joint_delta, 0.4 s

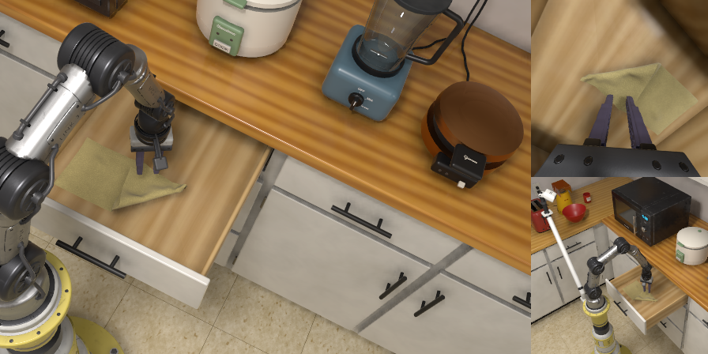R joints 7 15 45 94 0 27 -41, 375 -44 782, 0 0 -100, -57 82 0, 24. Camera -218 -306 1871, 55 2 -84, 38 -89 23

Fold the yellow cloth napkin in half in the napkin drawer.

R475494501508508500321500
